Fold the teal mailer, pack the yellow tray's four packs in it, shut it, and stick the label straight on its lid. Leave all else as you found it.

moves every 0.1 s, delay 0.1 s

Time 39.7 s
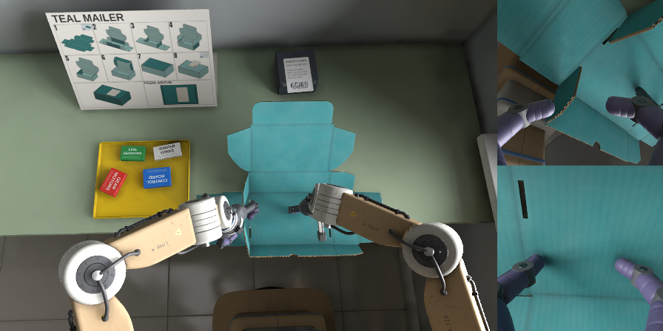C573 R544770298499600509400500496072t500455646i500544646e583675263 L496750284525597505563480575047t500532630i500469630e439658252

L483501500506483503500
L484500500506483503500
L484500500506483503500
L484500500506483503500e499497498
L484500500506483503500e500496498
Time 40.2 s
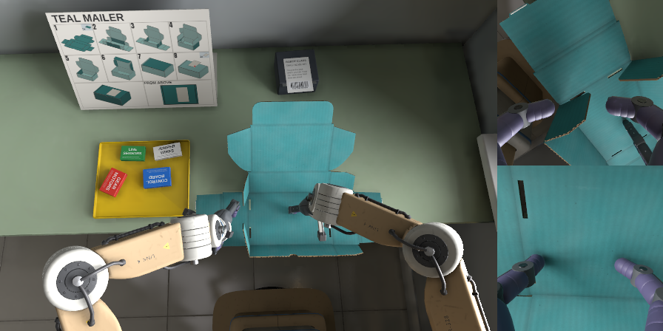C573 R544770299499600509400499496072t500455646i500544647e583675263 L487751285517596520541474588047t500532630i500469630e433657250

L484501500506483503500e501496499
Rt500501499 L484501500506483503500
Ri500500501 L484503498506485503500
Rt500501500 L483508495507486503500
L482518489507490502500
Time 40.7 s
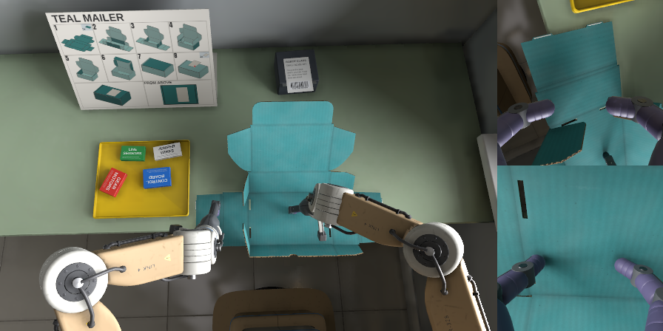C573 R544770299499600509400499496071t500456645i500544646e583675263 L477752285503594535512465593047t500532630i500469630e433655249

Rt500500501 L482527484507494501500
Rt500499501 L481535481507497500500e488536506
L484537482506499500500e482547504
L488537487504500501500e483550501
L493532494e489539500
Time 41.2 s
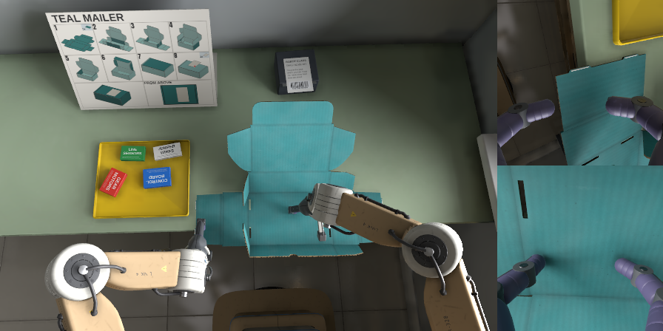C573 R544770298499600509400500496071t500456646i500544646e583675263 L469767279499589545505455589047t500532630i500469630e428669251

Ri500500502 L498518498501500500500e494520499
L501506499501500500500
Rt500499500 L501499499
hold
Ri500501502 L501498501
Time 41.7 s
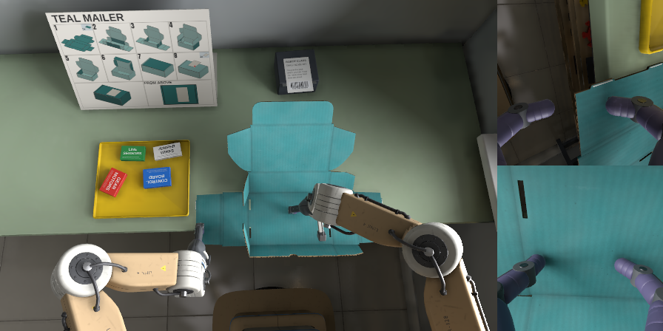C573 R544770298499600509400499496071t500456646i500544646e583675263 L466776277498588547506453588047t500532630i500469630e425680251

L501498509
L501498517
L501499521
L501497520
L501487513
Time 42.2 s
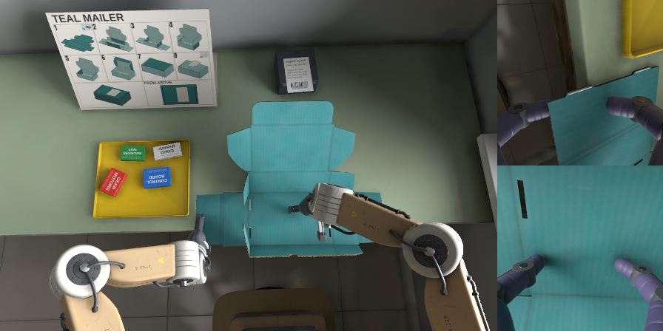C573 R544770298499600509400499496071t500456646i500544647e583675263 L466776285498588547506453588047t500532630i500469630e425680251

L501475506
L505464501500500499500
Ri500502501 L510456500e503468497
L519452499500500497500e510465498
L527452499500500496500i500501500e512467498
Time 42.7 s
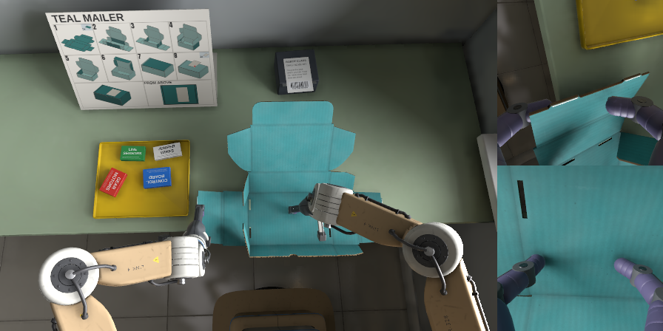C573 R544770298499600509400499496071t500456646i500544647e583675263 L469760287500588547505453588047t500532630i500468631e424670250

Rt500499500 L535457499500500495500e518473500
L542462499500500495500e524475502
L547471500499500494500i500502500e530482504
L550479500499500494500
Rt500498500 L550488500500500494500
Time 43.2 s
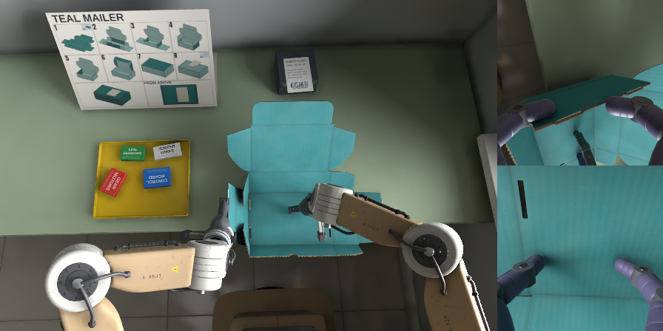C573 R544770298499600509400499496071t500456646i500544646e583675263 L489741288509588547500453588047t500532631i500469631e435656250

L548495499501500495500
L543502499500500497500
L539507499
L534510499i500500499
L525509499501500499500
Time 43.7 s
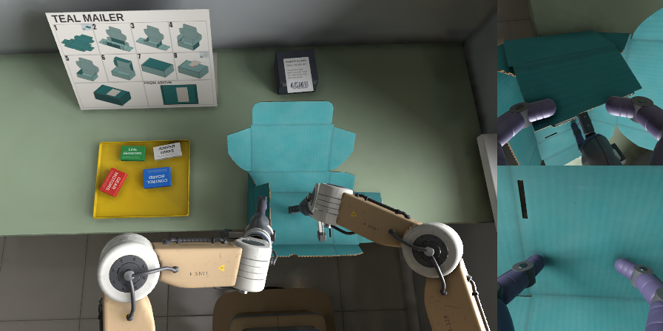C573 R544770298499600509400499496071t500456646i500544646e583675263 L512742288513587547498453588045t500532631i500470631e453656254

L499500499i500499500
L474491499e472492497
L461486499i500498501e460488494
L460487499i500497501e458491492
L460488499
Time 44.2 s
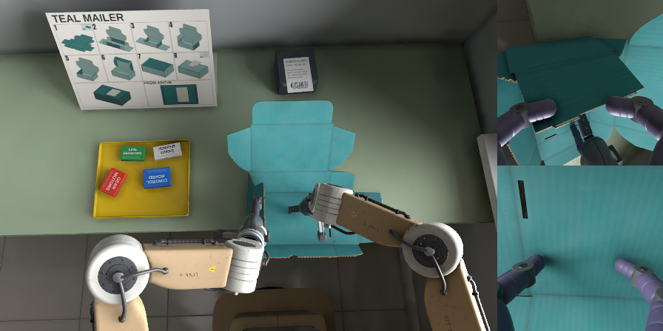C573 R544770298499600509400499496072t500456646i500544646e583675263 L507740288514587548497452588045t500532630i500470630e450655253

L460488499
L461485499
Rt500497501 L467482499498500500500t500502502i500495506
Ri500502502 L491489502492501500500t500505505
Ri500502502 L518499504485501499500i500495507
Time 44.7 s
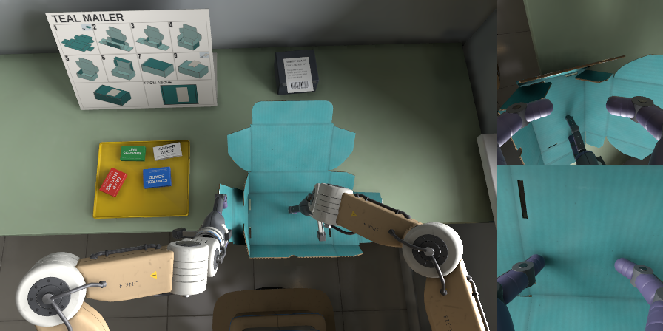C573 R544770298499600509400499496072t500456646i500544646e583675263 L486733287515587547497453588049t500532631i500467632e428652246

Rt500498500 L533504505482501499500t500507508i500496506
L535505505481501498500t500504505i500497505
L533506505481501498500t500506509i500495508
L532508505482500498500
L532514506486500498500
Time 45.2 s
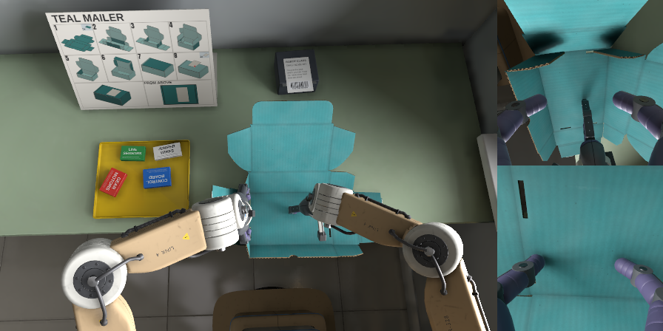C573 R544770298499600509400499496072t500455646i500544647e583675263 L501736290518597513498487599068t500542643i500457644e442655252

L530522508490500498500
L526532509495500499500t500501501
L521541508498500500500
L512545505
L505546502
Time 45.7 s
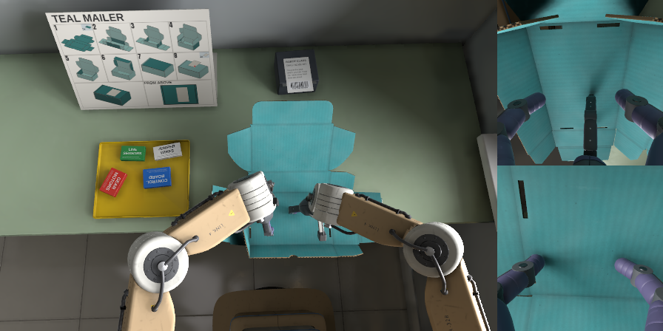C573 R544770298499600509400499496072t500455646i500544647e583675263 L515752294520598499499501600072t500545646i500456646e462666256

Ri500502501 L501541501
R502504495t500501498i500499499 L499533500
R504485492499501498500t500509499i500486499 L499525499
R505463489t500520497i500470495 L499517499
R507451491501500500500t500530493i500458486 L500507498
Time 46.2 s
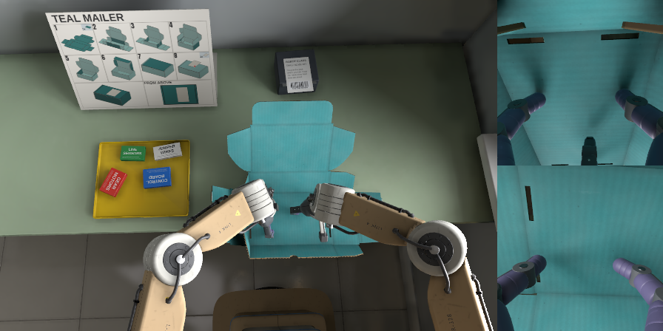C573 R545768297500600508400500497068t500457645i500542646e584673263 L515770295520598499498501600072t500545646i500456646e466679258

R509455494501498501500t500522494i500469488 L500507497t500501500
R514472501502493502500t500487496i500519497 L500507498500500500500
R518486506504488504500t500489493i500520494
R521497510505485505500t500485494i500528500
R523502511505483506500t500497495i500507493 Li500500502
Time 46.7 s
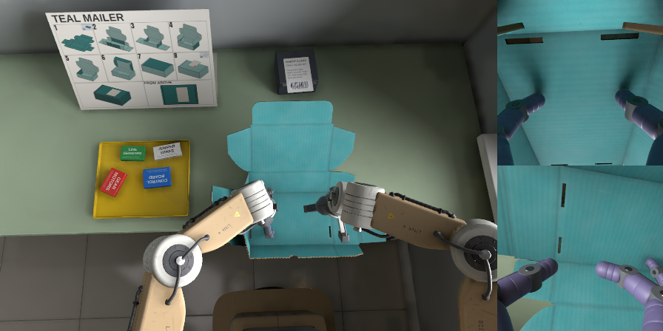C573 R551750297494599513401496485038t500470636i500525635e596661261 L515770295520598500498500600072t500544646i500456645e466680258

R522504512506483506500t500495499i500508500
R522504512506483506500i500502498e533503495 Li500501502
R523505512506483506500t500500501i500500499
R523504512506483506500t500504500i500492495 Lt500501501i500501502
R523505513507482506500t500502497i500499498
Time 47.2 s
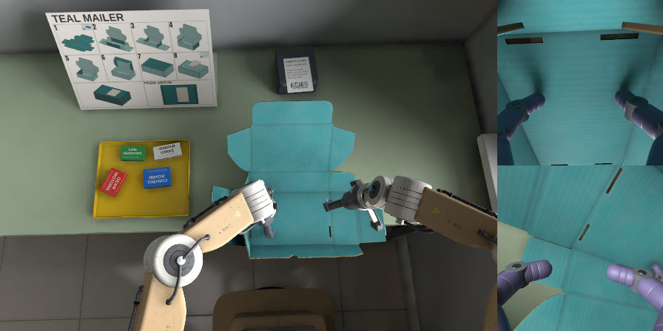C573 R563753305478596519412489454050t500466634i500532632e615663259 L515770295520598500498500600072t500544646i500456646e466680258

R522506513506483506500t500503496i500497498
R519510516505485506500t500500497i500503501 Li500501502
R515516519505488504500
R510527524504492503500t500500499
R504533524502496501500
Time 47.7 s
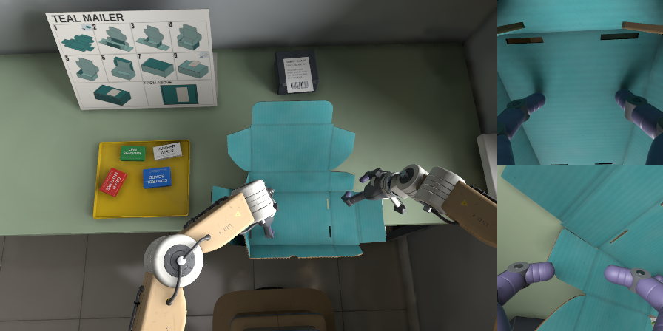C573 R572760314464591520429487431046t500468631i500530630e625669257 L515770295520598500498500600072t500544646i500456646e466680258

R501523516
hold
Li500501502
Lt500502500
hold
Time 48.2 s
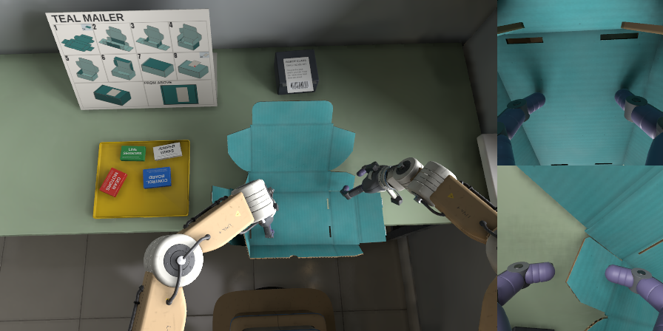C573 R573768319463591520430487430046t500469630i500531631e621677260 L515770295520598500498501600071t500544646i500456647e466680258

hold
R498499499
hold
hold
hold
R492502496500500497500
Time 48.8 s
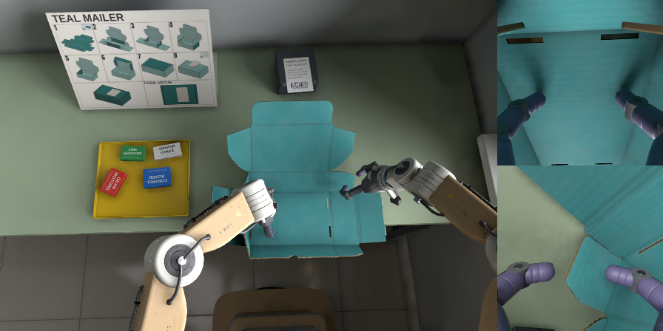C573 R573768320463591520430487430046t500469630i500531631e621677260 L515770295520598499498501600071t500544646i500456647e466680258

R485506493500500494500
R482508492501500492500 Li500500501
R483506491501500492500
R488496485
R492485479500501498500
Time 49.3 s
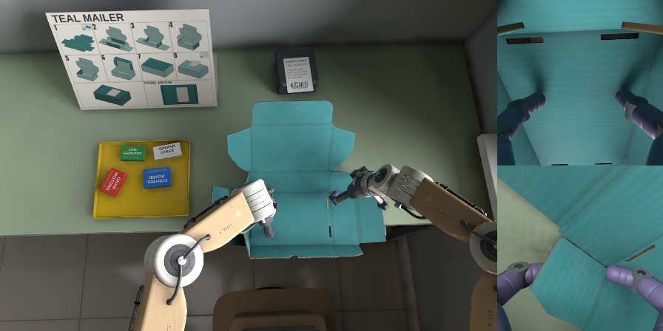C573 R567771317472594520429494430046t500469630i500531631e614677262 L515770295520598499498501600072t500544646i500456646e466680258

R490480477498506501500
R485479480496511502500
R482483487496513503500
R482488492496511502500
R483492494497510502500 Lt500501501
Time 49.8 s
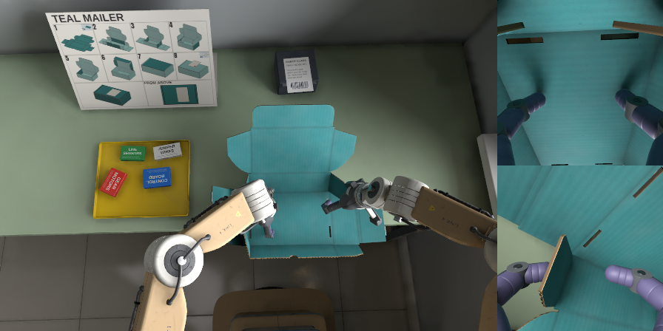C573 R560763307474594521419491442046t500468630i500531631e616671261 L515770295520598500498501600072t500544646i500456646e466680258

R482492495497510502500
R477494498496513503500
R471496502496516504500 Lt500502501
R470500505496516504500t500501500
R473503508496515503500
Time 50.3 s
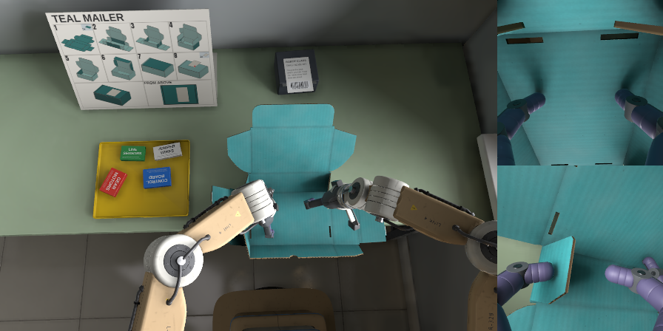C573 R548760306474594520409483463046t500468630i500531631e609672263 L515770295520598500498500600071t500544646i500456646e466680258

R479505510496513503500
R483506511498511502500 Lt500502500
R488507510499506501500t500501500
R492506508
R496503504 Li500500502
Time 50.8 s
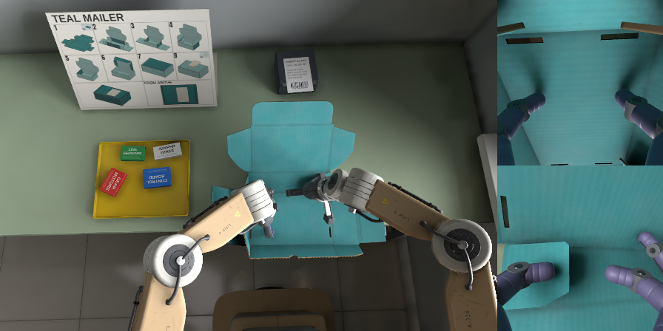C573 R539764312475595520404478482046t500469630i500531631e596677264 L515770295520598500498500600072t500544646i500456646e466680258

R500499499501499500500
R511493491502494499500
R523488485504488498500
R530488485505484497500
R531490489504483496500
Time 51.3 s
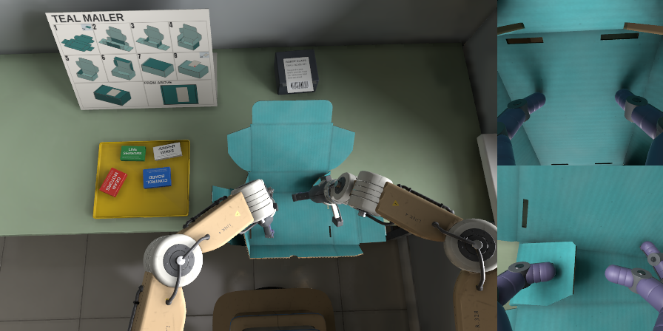C573 R544761309474594521407481470045t500469630i500531631e601675264 L515770295520598500498501600071t500544646i500456647e466680258

R530488497504483496500t500499500
R528484504503485497500 Li500499501
R524478507502490498500e513482494 Lt500502500
R518476505500496499500
R512480498497504501500
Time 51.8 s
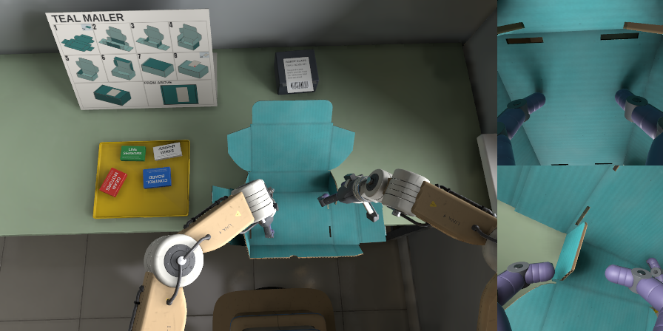C573 R558753309474594520416488447046t500468630i500531631e614668261 L515770295520598500498501600072t500544646i500456646e466680258

R509486490494510502500
R507490485492514503500
R506492483491516504500
R506493482491517505500
R507494482492517504500
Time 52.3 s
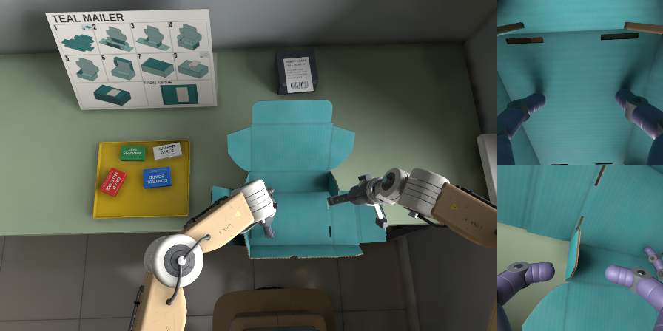C573 R563747304472595515408478468046t500468630i500531631e620664258 L515770295520598500498501600072t500544646i500456646e466680258

R506494481492516504500
R505495481492516504500
R505498480491516503500
R503501480491517502500
R502504479492517501500
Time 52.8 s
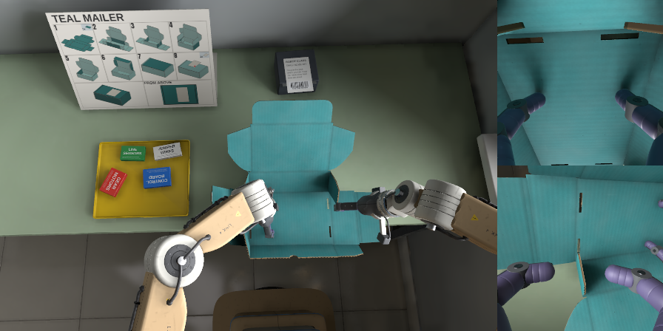C573 R566746294470595510405470501046t500468630i500531631e629665255 L515770295520598500498501600072t500544646i500456646e466680258

R501506478492517500500
R501508478492517500500
R501509477492517500500e502505499
R501509477492517500500e502504499 Lt500502501
R501508478492517500500
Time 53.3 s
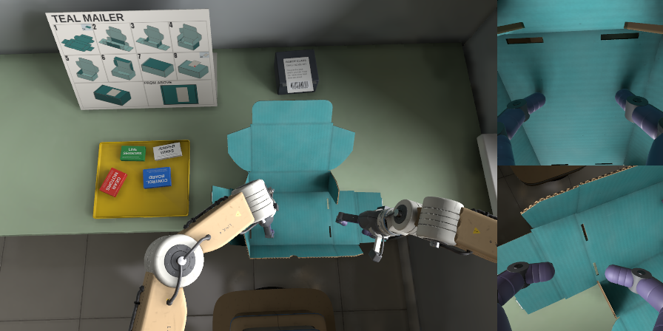C573 R567750282472596506411472535046t500468630i500531631e632668254 L515770295520598500498501600072t500544646i500456646e466680258

R501508478492517500500
R501510478492517499500
R501512480493515499500
R500517483494513500500
R499527490495510500500
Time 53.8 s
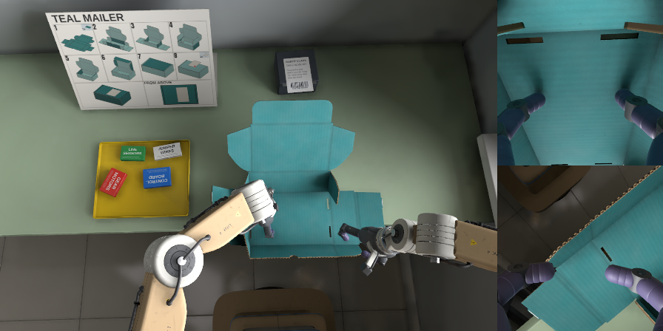C573 R568755272474597501424478561046t500468630i500531631e634672253 L515770295520598500498500600072t500544646i500456646e466680258

R499533497497506500500
R499523500
Li500499502
Lt500503500
hold
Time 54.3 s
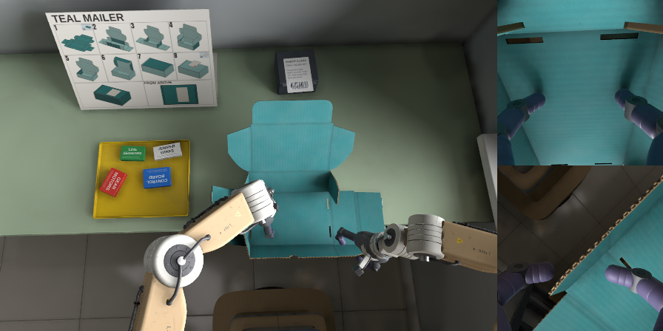C573 R568767270474596499430482569046t500468630i500531631e634680254 L515770295520598500498500600072t500544646i500456646e466680258

R499500501
R497504507
R495507514
R495499520e488497507
R495489524e487489508
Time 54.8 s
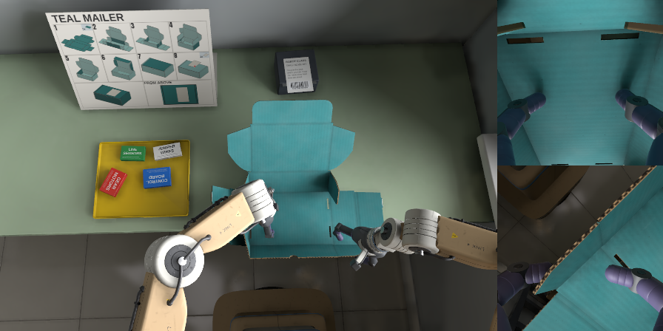C573 R567769274474596499430482569046t500468630i500531631e632681255 L515770295520598499498501600072t500545646i500456647e466680258

R489483524502495500500
R483482522503490500500 Li500498501
R476485516504486500500
R470487512505485500500t500502500
R466492505505484500500
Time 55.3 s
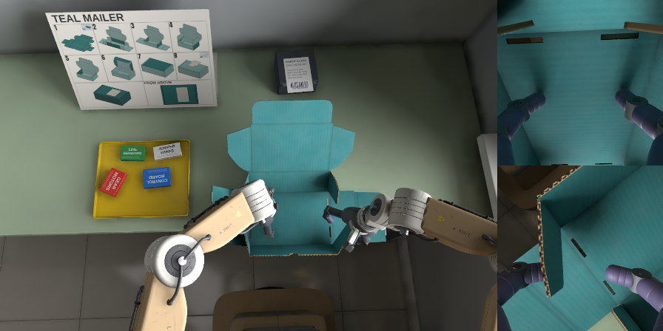C573 R559762285474596499421479557047t500467630i500531631e622676259 L515770295520598500498501600072t500544646i500456646e466680258

R466495498505485500500t500502499
R470500492504487500500
R474502489503488500500
R479505487503490500500
R484505487503492500500
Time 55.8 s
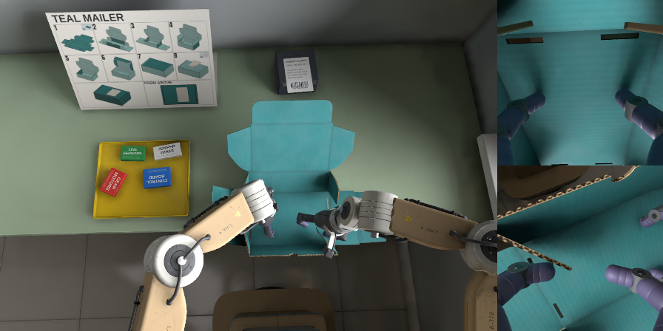C573 R543761283474597499409476534045t500469630i500531631e609675263 L515770295520598500498501600072t500544646i500456646e466680258

R488506488502495500500
R492505490
R496503493
R500499498
R512494508498505500500t500500501
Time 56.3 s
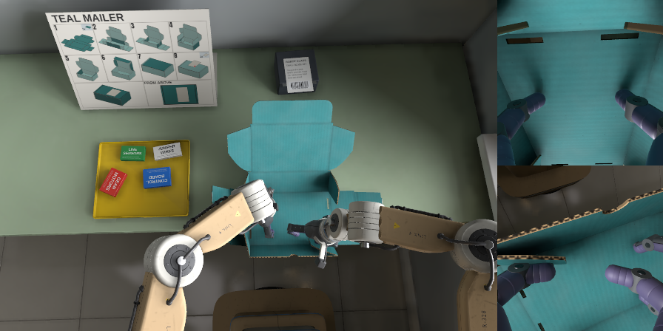C573 R539764279474597500407475528045t500469629i500531631e605677264 L515770295520598500498501600072t500544646i500456646e466680258

R524490516497511500500e517492497
R532488515496514500500t500499501
R534488509496515500500
R532482500496515500500
R529477493496514501500t500498502i500505505
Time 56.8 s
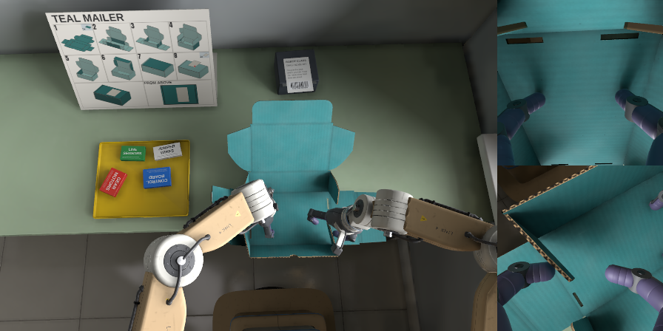C573 R552759285474597500415477548046t500469630i500531631e614674262 L515770295520598500498501600072t500544646i500456646e466680258

R527474490495513503500t500494506i500506506
R524476490495512505500t500496504i500506507
R523482494494512509500t500494509i500507510
R523490498493512511500t500496505i500503505
R523494500493512513500t500490509i500508507 Li500498502
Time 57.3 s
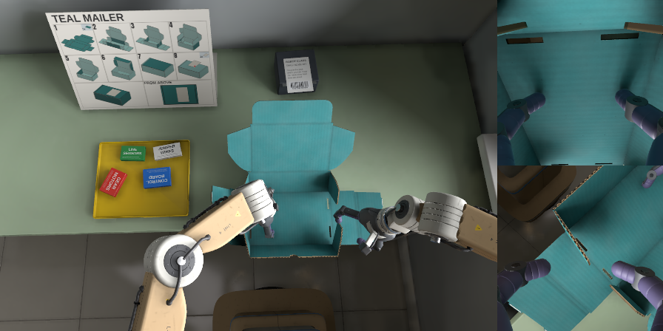C573 R566748281464593498432475568062t500462639i500541641e633671254 L515770295520598500498501600072t500544646i500456646e466680258

R523494501493513513500t500495504i500502503
R523495501493513513500t500488505i500511504
R522495502493513513500t500500502i500501502e525509477
R517498504493512513500t500488501i500511501e519509482
R513501506492511513500t500493500i500507500
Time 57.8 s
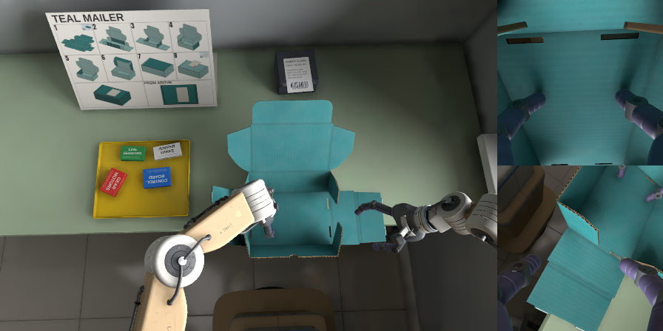C573 R576746282445583498454471584082t500451646i500549646e649677241 L515770295520598499498501600072t500545646i500456647e466680258

R508505509490510513500t500487500i500512500
R504507512489510513500t500497500i500503500 Lt500502500
R501508513489510513500t500490500i500510500 Li500497501
R500508512489510512500t500498500i500503500
R500509512489510512500t500490500i500511500
